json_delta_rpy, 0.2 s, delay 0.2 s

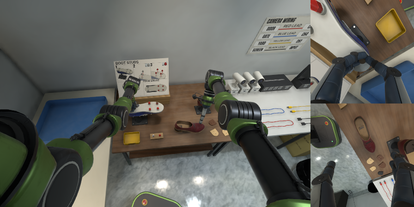R 672 -117 1065, 0 0 -100, 100 0 0, 126, tips 0 -75 146, 12 74 147, -12 74 147. L 627 350 960, 7 -3 -100, -91 41 -8, 3, tips 0 15 144, 12 1 142, -12 -11 147. Base. Camera 106 20 1817, 58 17 -80, 28 -96 0

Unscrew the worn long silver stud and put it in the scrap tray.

{"right": {"position": {"x": 0.9, "y": 0.0, "z": -0.5}}, "left": {"position": {"x": 1.8, "y": 0.5, "z": -0.7}, "rotation": {"roll": -0.2, "pitch": 0.1, "yaw": 24.2}, "grip": 0.00}}
